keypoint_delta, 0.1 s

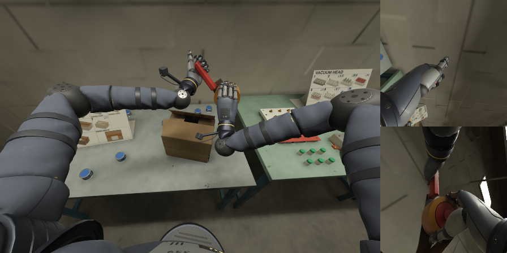R 151 324 473, 32 18 93, -22 -94 25, 96, tips 17 -13 123, 22 105 124, 4 105 126, -12 102 123, -28 100 104. L 72 181 556, 71 -59 39, 20 -36 -91, 0, tips 67 -95 79, 23 -56 83, 5 -49 77, -12 -47 76, -29 -53 80. Base. Head 9 47. Camera 1494, 0 73 68, 100 0 0

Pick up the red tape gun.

R500498501500501498500501500t500499500i500501500m500501499r500501500l500501499 L500501499501499498502499498t499499501i499502498m500500496r500501497l500501499 B500500500
